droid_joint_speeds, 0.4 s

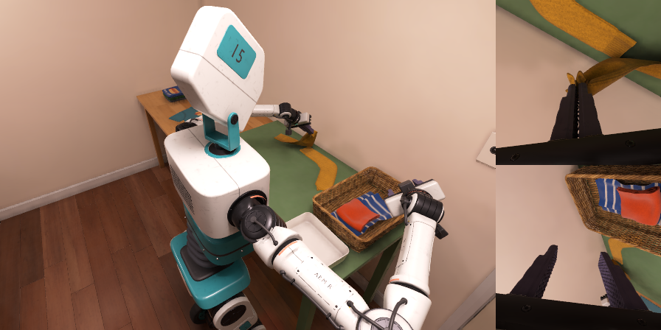R joints 121 88 -110 116 -75 40 129, 532 -298 355, 71 50 -49, -70 44 -56, 64. L joints 77 45 -82 71 -126 46 -103, 745 337 175, 74 1 -68, -43 78 -45, 3. Torso joints 397. Base. Camera -200 -594 944, 40 68 -61, 85 -52 -2

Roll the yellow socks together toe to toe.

[-0.19, 0.03, -0.07, 0.02, 0.12, -0.62, 0.31, 0.50, 0.00, -0.36, 0.02, -0.05, -0.08, 0.06, 0.19, 0.96, 0.000, 0.000, 0.000, 0.000]
